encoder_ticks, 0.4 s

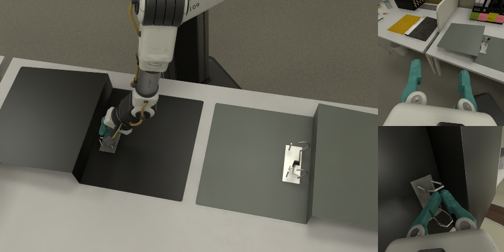R joints 19 66 -16 119 -85 25 -78, 210 -449 800, -37 -53 -77, -54 -55 64, 0. L joints 83 19 33 142 95 45 4, 384 325 1047, 82 -26 -50, -44 -85 -29, 72. Torso joints 724. Camera 822 -528 1805, -43 24 -87, 55 83 -4
2267,2798,1871,3402,1082,2337,1157,0,2993,2267,2427,3666,3124,2556,2092,72,724

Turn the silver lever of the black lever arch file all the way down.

2269,2818,1872,3383,1079,2334,1164,0,2993,2267,2427,3666,3125,2556,2092,72,724
